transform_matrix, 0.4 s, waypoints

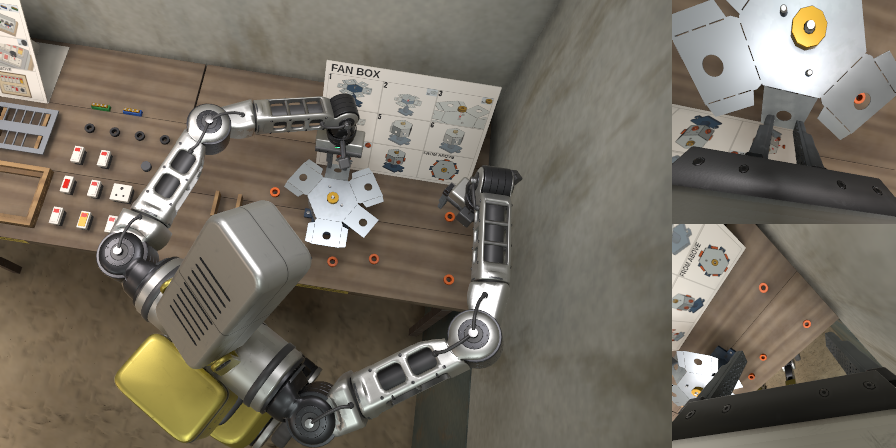R 561 -232 242, 0 0 -100, -9 -100 0, 110. L 545 101 120, -12 -7 -99, -48 88 0, 28. Base. Camera 54 -214 1353, 28 17 -95, 61 -79 4
right matrix: 0.996 -0.086 0.001 0.561 -0.086 -0.996 0.000 -0.232 0.001 0.000 -1.000 0.242; gripper: 0.110
left matrix: -0.869 -0.482 -0.115 0.545 -0.478 0.876 -0.066 0.101 0.133 -0.002 -0.991 0.120; gripper: 0.028
base: 0.000 0.000 0.000

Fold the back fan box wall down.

right matrix: 0.996 -0.086 -0.001 0.561 -0.086 -0.996 0.001 -0.232 -0.001 -0.001 -1.000 0.241
left matrix: -0.870 -0.478 -0.121 0.515 -0.474 0.878 -0.067 0.083 0.138 -0.001 -0.990 0.096
